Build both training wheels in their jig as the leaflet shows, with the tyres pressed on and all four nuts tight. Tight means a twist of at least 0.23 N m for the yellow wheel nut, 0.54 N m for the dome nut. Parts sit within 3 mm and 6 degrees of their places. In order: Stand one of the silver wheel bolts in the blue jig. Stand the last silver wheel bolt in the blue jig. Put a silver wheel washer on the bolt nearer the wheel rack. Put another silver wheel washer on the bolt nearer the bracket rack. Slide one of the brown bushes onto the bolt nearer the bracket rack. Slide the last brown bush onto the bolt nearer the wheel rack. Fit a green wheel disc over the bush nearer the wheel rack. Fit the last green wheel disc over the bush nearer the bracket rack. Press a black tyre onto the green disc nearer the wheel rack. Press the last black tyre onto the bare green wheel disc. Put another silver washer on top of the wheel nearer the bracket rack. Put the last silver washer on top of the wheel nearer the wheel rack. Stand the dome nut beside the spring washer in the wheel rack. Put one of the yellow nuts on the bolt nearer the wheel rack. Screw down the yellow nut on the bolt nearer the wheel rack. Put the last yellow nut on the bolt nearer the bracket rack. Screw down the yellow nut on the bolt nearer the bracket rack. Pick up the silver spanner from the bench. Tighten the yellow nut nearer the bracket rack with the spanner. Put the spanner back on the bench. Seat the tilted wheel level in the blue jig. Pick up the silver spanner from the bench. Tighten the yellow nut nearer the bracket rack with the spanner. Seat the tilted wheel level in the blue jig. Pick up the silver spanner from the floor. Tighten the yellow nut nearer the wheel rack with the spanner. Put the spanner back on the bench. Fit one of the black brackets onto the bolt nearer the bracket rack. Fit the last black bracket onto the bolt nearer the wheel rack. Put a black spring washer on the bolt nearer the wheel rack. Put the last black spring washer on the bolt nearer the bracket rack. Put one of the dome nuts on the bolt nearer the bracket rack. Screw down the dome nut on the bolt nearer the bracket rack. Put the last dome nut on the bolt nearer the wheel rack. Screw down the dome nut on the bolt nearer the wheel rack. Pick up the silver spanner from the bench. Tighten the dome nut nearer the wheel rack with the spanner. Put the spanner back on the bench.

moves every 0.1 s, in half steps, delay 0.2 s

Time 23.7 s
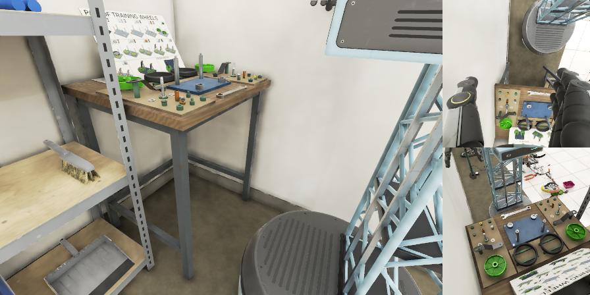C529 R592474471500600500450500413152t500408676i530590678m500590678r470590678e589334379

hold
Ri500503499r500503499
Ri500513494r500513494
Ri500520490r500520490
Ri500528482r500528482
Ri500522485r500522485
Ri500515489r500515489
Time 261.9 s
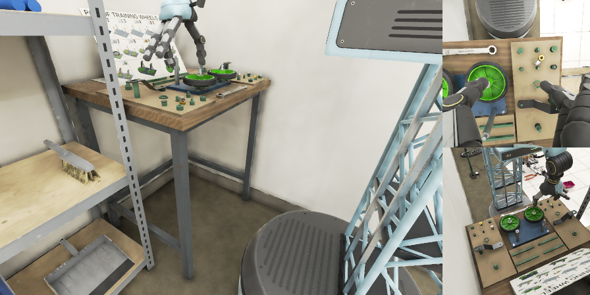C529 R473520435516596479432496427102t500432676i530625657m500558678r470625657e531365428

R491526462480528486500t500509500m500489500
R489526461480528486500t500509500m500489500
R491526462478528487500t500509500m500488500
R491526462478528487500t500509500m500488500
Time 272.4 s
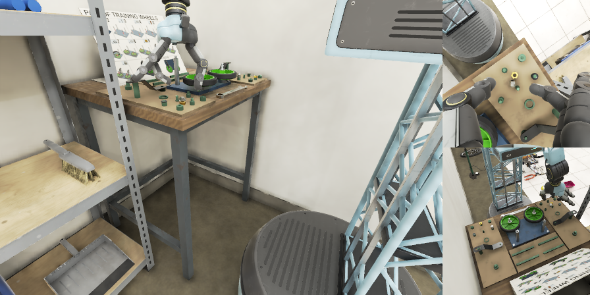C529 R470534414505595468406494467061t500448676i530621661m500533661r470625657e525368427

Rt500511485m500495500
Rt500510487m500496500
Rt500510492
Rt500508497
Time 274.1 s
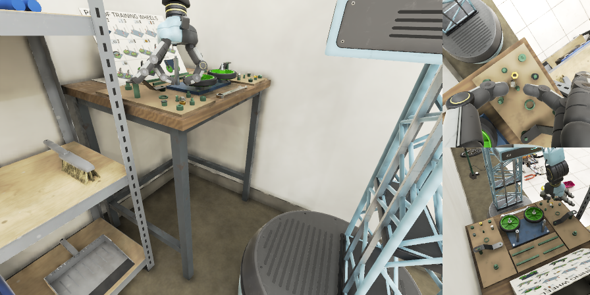C529 R470536414505595468406494467026t500474658i530617663m500523660r470624658e524370428

R502526500i500505496
R502520500i500506495
hold
Ri500505496r500502498
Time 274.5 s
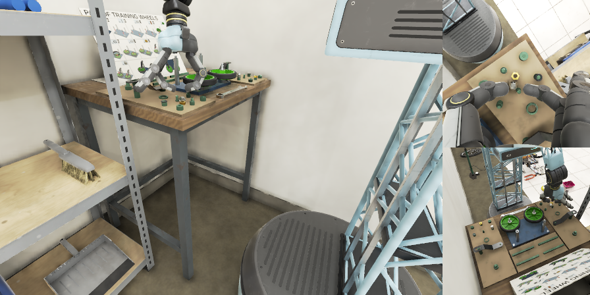C529 R471541414505595469406494467026t500474658i530617664m500523660r470623658e521373430

Ri500505496
Ri500505496
Ri500504497
hold
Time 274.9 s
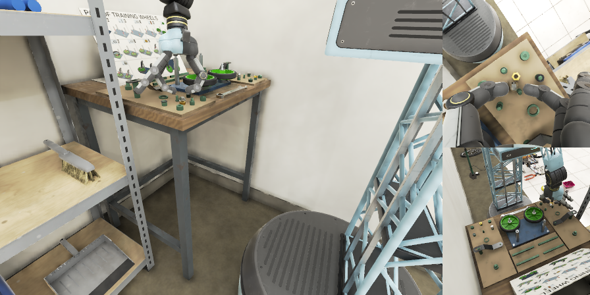C529 R471542415505595469406494467026t500474658i530622660m500523660r470623659e521373430

hold
R500508500
R500514500
R502518500
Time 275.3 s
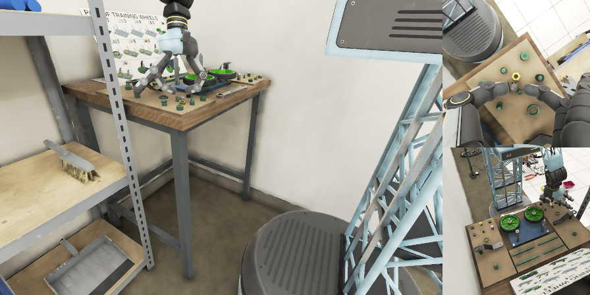C529 R471542415505595469406494467026t500474658i530624658m500523660r470623659e520373430

R502516500
R502512500
R500510500
R500508500
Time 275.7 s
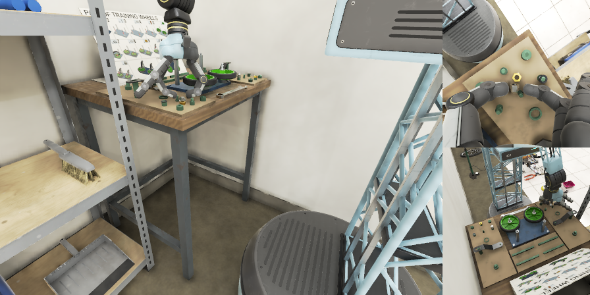C529 R471545415505595469406494467026t500474658i530624658m500523660r470623659e519376431

R500506500
R500506500
R500506500
hold
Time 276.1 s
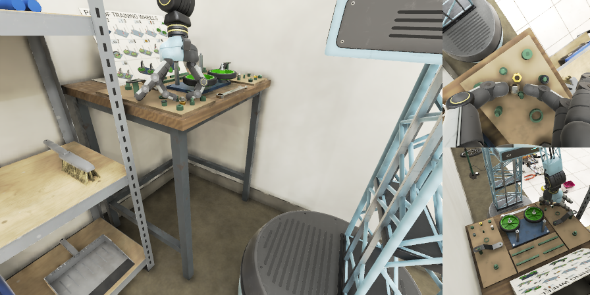C529 R471547415505595469406494467026t500474658i530624658m500523660r470623659e518377432

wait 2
R502502500
R502504502
R504504503t500499500
R504506503t500498501
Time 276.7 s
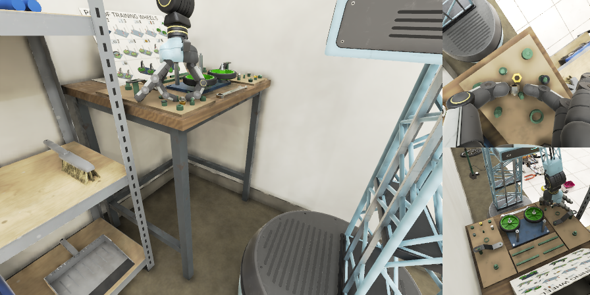C529 R471547415505595469406494467024t500475657i530624658m500523660r470623659e518377432

hold
hold
Rt500496502
Rr500502498
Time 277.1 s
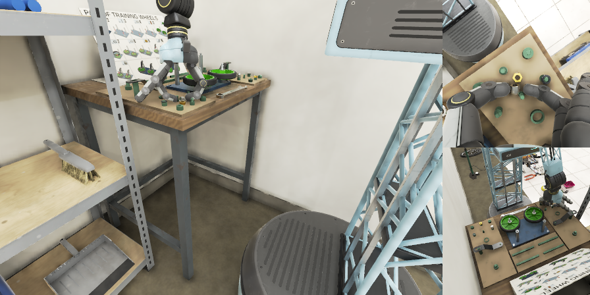C529 R471548415505595470406495467024t500476657i530624658m500523660r470623659e517377431

hold
Rt500495502
hold
Rt500502501m500497500
Rt500504501m500495500
hold
Rt500503501m500495500
Rt500503501m500495500
Rt500498500m500499499
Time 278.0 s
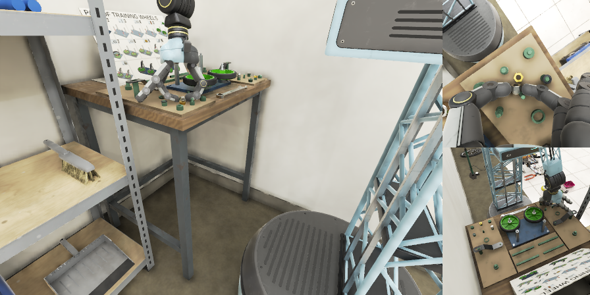C529 R471548415505595469406495467016t500479657i530624658m500519660r470623659e518377432

Rt500500499i500499501m500497498r500500499
Ri500494505m500496497r500496503
Rt500502500i500492507m500495498r500493505
Ri500491507r500493506
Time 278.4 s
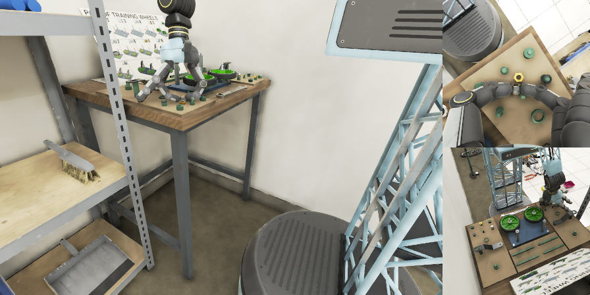C529 R471548415505595469406494467015t500479657i530623658m500518660r470621660e518377432

Ri500492506r500493505
Rt500503499r500494505
Ri500494504
R502502500i500495503r500494504
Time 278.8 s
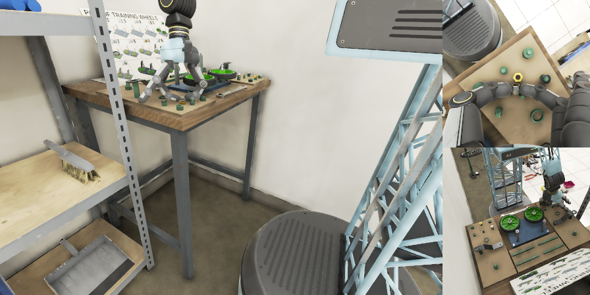C529 R471548415503595469406493467014t500480657i530613666m500517659r470617664e519377433

R502496500
R500488498i500495503m500496499
R500484498i500495503
R500484500t500502500
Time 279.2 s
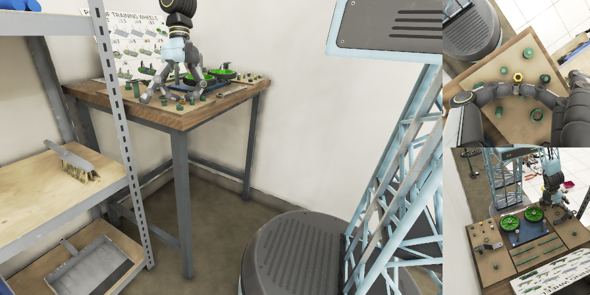C529 R471547415503595469406492467012t500481657i530608670m500516659r470612667e520376433

R500482500
R500480500i500500499m500498500r500507495
Ri500503498r500509494
Ri500505497r500510493
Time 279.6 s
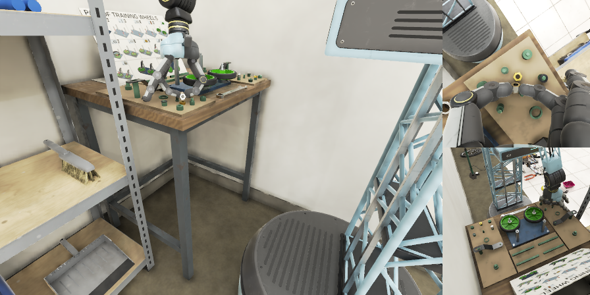C529 R471543415504595469406494467011t500481657i530603672m500515660r470605672e521374431

Ri500505497m500497499
hold
R500498500i500503498r500504497
hold
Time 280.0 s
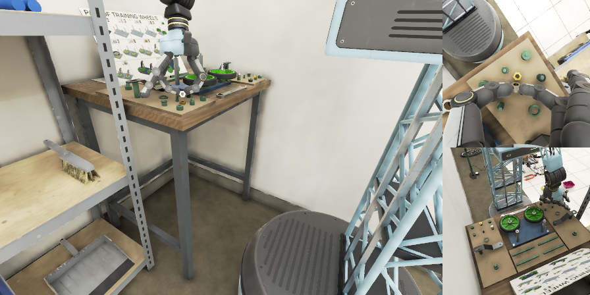C529 R471542415505595469406494467011t500481657i530608669m500515660r470612667e521373430

hold
R500492500
R498484500502500500500
R494486499510494502500
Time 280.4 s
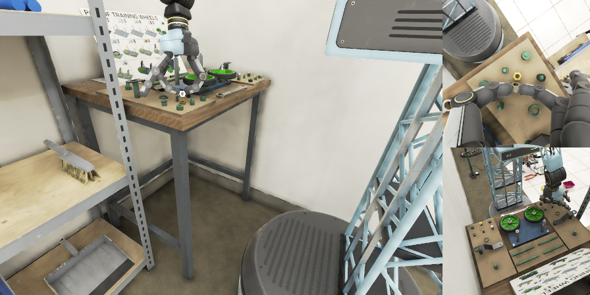C529 R471542415505595469406494467011t500481657i530610668m500515660r470616665e521373430

R491492496521488506500
R487496493527484509500
R487496491528484512500
R487498495526484513500
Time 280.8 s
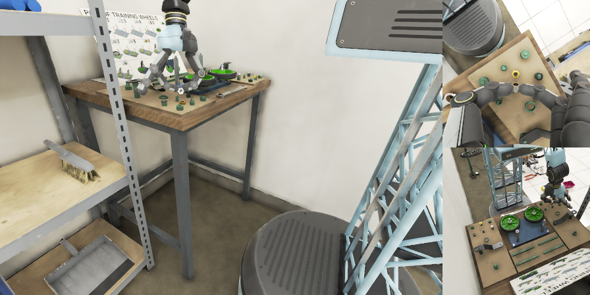C529 R469540415503598480408494460011t500481657i530610668m500515660r470616664e519368421

R487498493526482513500t500503499
R487498495528482514500i500498501m500496499r500499500
R487498493528484514500i500496502m500496498r500498501
R489498494524486513500t500503499i500495503m500495498r500497502
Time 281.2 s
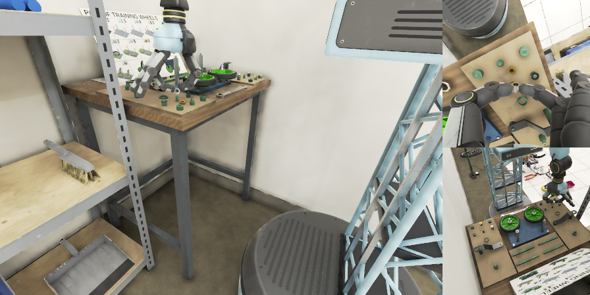C529 R466539414494600498414494449010t500482657i530609668m500515660r470616665e515364406

R489498496522486513500i500494503
R491500496520488512500i500495503r500502499
R489500494520488512500i500496502
R491500496520488512500
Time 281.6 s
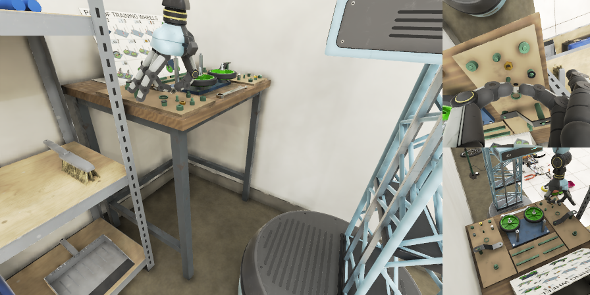C529 R464539413485598511420494440010t500482658i530603672m500515660r470609670e511363389

R491500496520488514500
R491500496521486517500e473518403
R489500496523486519500
R489500496523484519500i500499501r500499500
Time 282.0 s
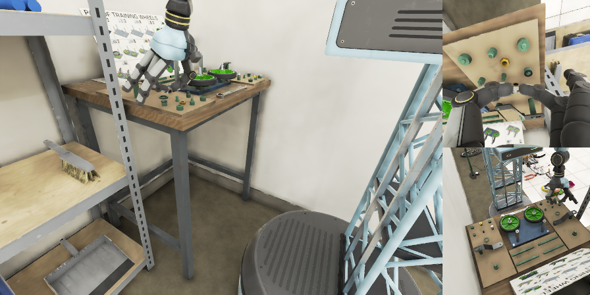C529 R461539412474594521426495433010t500482658i530601673m500515660r470612668e506364371

R487502495523484519500
R486502497522484521500r500498501
R489504496522484523500r500495503
R487504495522484523500t500503498r500493504
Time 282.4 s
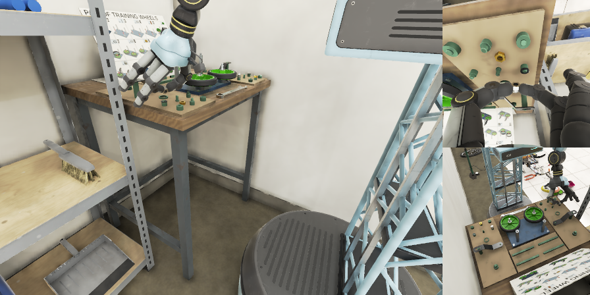C529 R458539412459586531435496424009t500482658i530600674m500515660r470610668e500370354

R487504495522484523500
R487504495520484524500e459564451
R489506494517484526500r500496502
R489506496517484526500
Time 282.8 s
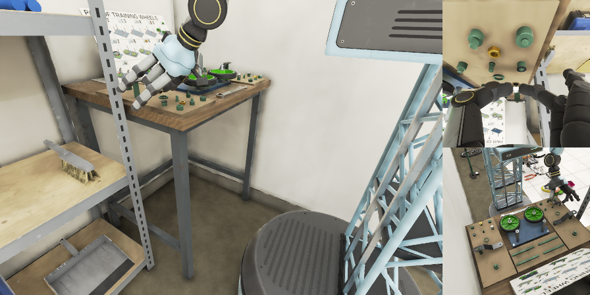C529 R455539411442573536445497417009t500482658i530600674m500515660r470604672e493381342

R487506495517484526500
R488504498517484526500
R490508498512488521500
R496514499508494512500
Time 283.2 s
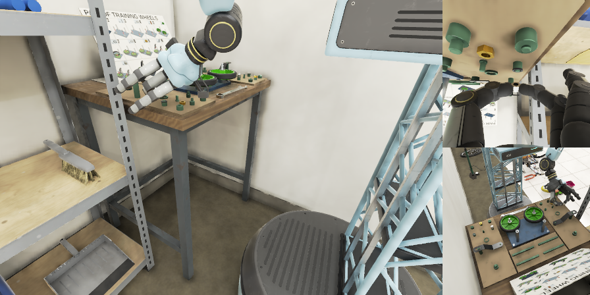C529 R452539410427558536455498411009t500482657i530600674m500515660r470601674e485396336

R500518500m500496498
R502520500i500502499m500497499r500501499
R500516500t500502499i500505497r500505497
Ri500507496r500507496
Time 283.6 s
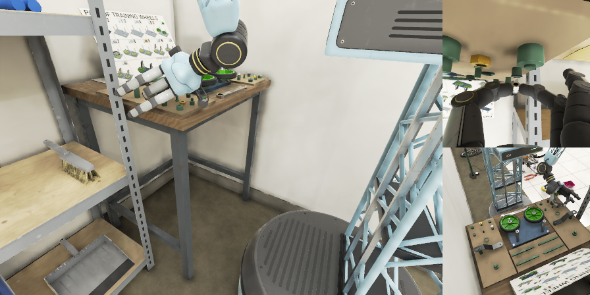C529 R451542409423553536457498410009t500482657i530600674m500515660r470600674e481404335

Ri500507496r500507496
Ri500505497r500505497
hold
hold
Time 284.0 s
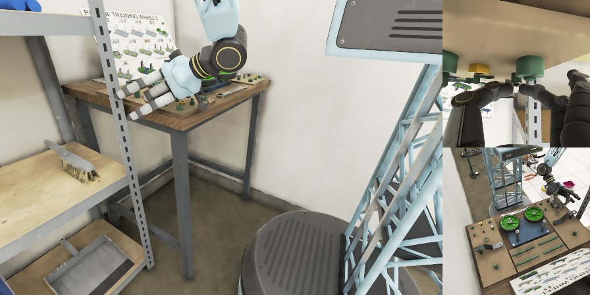C529 R451543409423553536457498410009t500482657i530608669m500515661r470608669e480406334

R500504500
R500506500i500501499r500501499
R500508500
R500506500
R500508500
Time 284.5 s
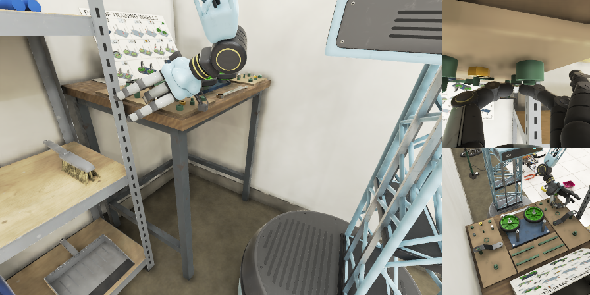C529 R451545409423553536457498410009t500482657i530609668m500515661r470609668e479407334

R500506500
R502504500
hold
hold
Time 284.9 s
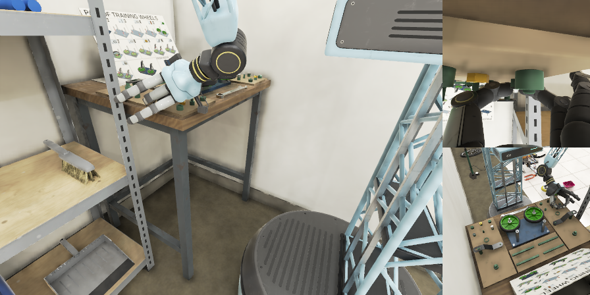C529 R451546409423553536457498410009t500482657i530610668m500515661r470610668e479408334

hold
Rt500501499m500499499
Rt500499500m500499500
Rm500501500
Rt500499500
Rt500499500m500502500
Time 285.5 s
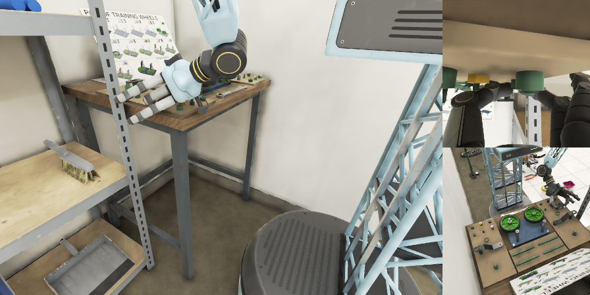C529 R451546409423553536457498410010t500482658i530610668m500515661r470610668e479408334

Rt500498500m500502500
Rt500495500i500501499m500506500r500501499
Rt500492500i500508495m500508499r500508495
Ri500510493r500510494
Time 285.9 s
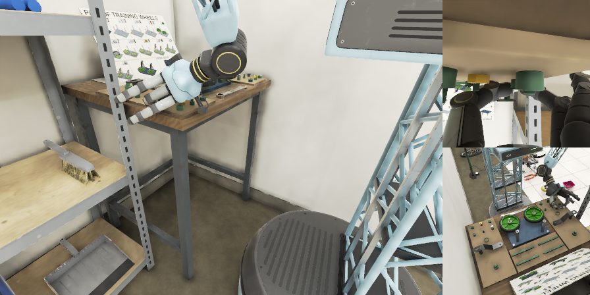C529 R451546409423553536457498410013t500480657i530610668m500517661r470610668e479408334

Rt500496500i500511492r500509494
Ri500508494m500502500r500507494
Rr500504496
Ri500503498
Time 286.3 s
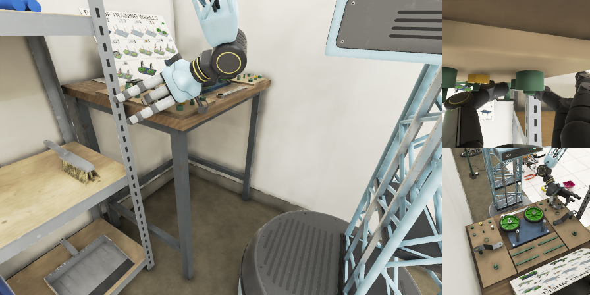C529 R451546409423553536457498410027t500474657i530620661m500524660r470620661e479408334

Ri500501499r500505496
hold
Rr500505496
Ri500502498r500504496
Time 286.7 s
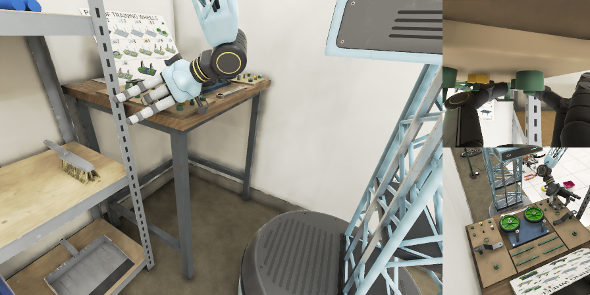C529 R451546409423553536457498410028t500473657i530623659m500524660r470621661e479408334

R500498502
R500488500
R500476500i500503497r500501499
R500468500
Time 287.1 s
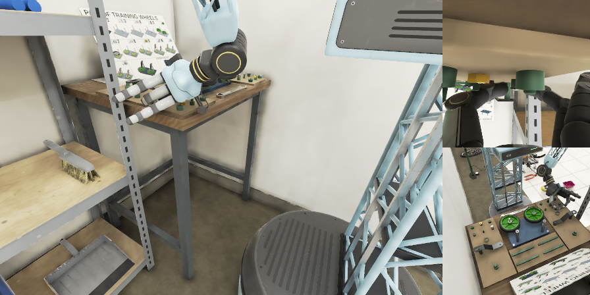C529 R451545409423553536457498410028t500473657i530622659m500524660r470624657e479408334

R502468500498500498500
R508478500492500488500
R516486499486502477500
R522492502484504470500
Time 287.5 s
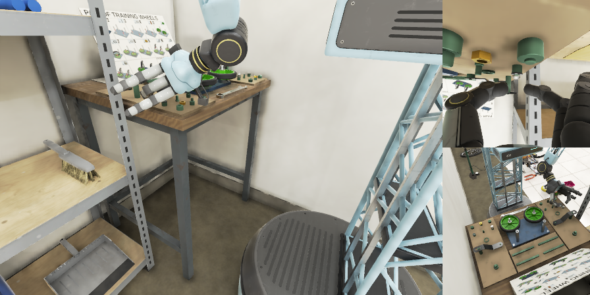C529 R452540409425556535457498410028t500473657i530622659m500524660r470625657e483398336

R524492503484504466500
R524494501482504466500
R524492501482504466500
R524494503482504466500
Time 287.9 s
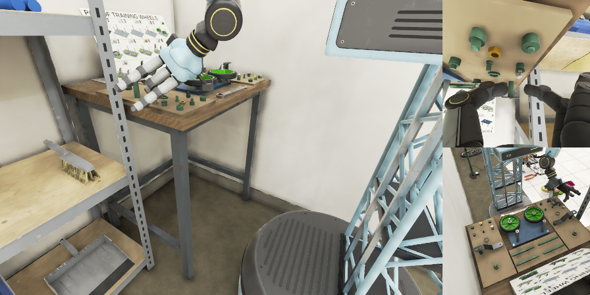C529 R457539409439574529454498411028t500473657i530622659m500524660r470625657e493381345

R522496502482502466500
R522498502480504465500
R522498502482504468500
R518498502485502473500
